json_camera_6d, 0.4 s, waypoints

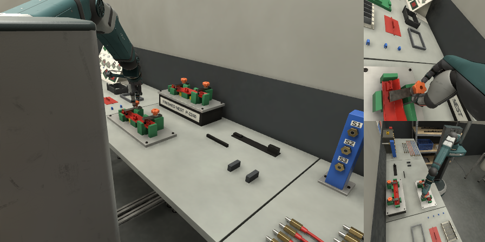R -211 -91 1067, -3 91 41, 10 -41 91, 20, tips 17 21 125, 15 70 125, 7 44 72. Base. Camera 445, 3 -91 -42
{"arm": {"position": [-0.211, -0.091, 1.067], "rotation": [-0.994, -0.068, 0.080, 0.101, -0.408, 0.907], "gripper": 0.020, "thumb": [0.017, 0.021, 0.125], "index": [0.015, 0.070, 0.125], "middle": [0.007, 0.044, 0.072]}, "base": [0.000, 0.000, 0.000]}

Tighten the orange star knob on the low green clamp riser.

{"arm": {"position": [-0.211, -0.090, 1.067], "rotation": [-0.994, -0.069, 0.080, 0.101, -0.407, 0.908], "gripper": 0.009, "thumb": [-0.005, 0.031, 0.125], "index": [0.033, 0.062, 0.125], "middle": [0.007, 0.044, 0.071]}, "base": [0.000, 0.000, 0.000]}
